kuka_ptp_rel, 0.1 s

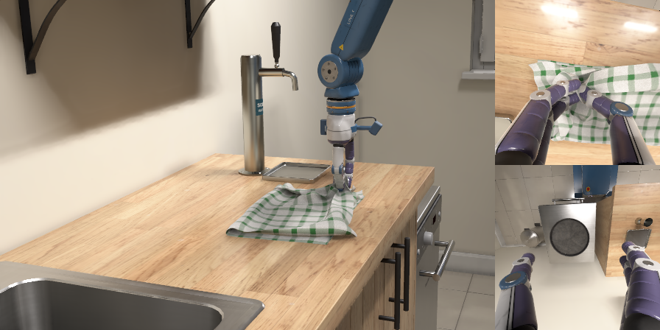R joints 165 1 84 -1 -79 -90, 532 -234 1334, 0 0 -100, 0 100 0, 126, tips 0 -75 146, 12 74 147, -12 74 147. L joints 135 33 109 -51 -29 -63, 478 360 960, 0 0 -100, -10 99 0, 0, tips 0 11 145, 12 -3 146, -12 -2 146. Torso joints 838. Camera 76 1709 1340, 40 -88 -23, -91 -41 -4

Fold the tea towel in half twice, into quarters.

L: PTP_REL {A1 -0.68, A2 0.12, A3 -0.63, A4 0.58, A5 0.31, A6 -1.77}
